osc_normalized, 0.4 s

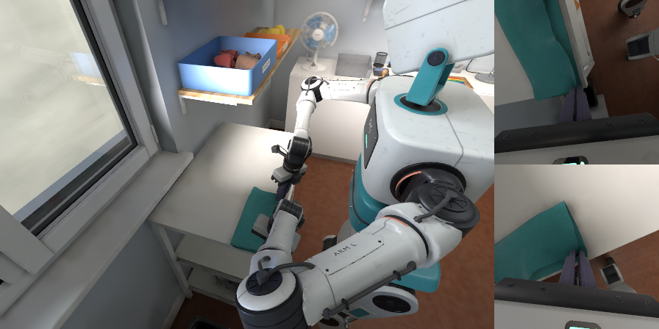R 361 -61 801, 16 5 -99, -56 -82 -14, 8. L 356 181 799, 23 -6 -97, -96 13 -24, 3. Base. Camera 254 578 1545, 27 -70 -66, -94 -34 -2

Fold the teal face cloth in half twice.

[0.021, 0.033, 0.012, 0.000, 0.000, 0.000, 0.96, 0.000, 0.000, 0.000, 0.000, 0.000, 0.000, 0.92, 0.000, 0.000, 0.000]
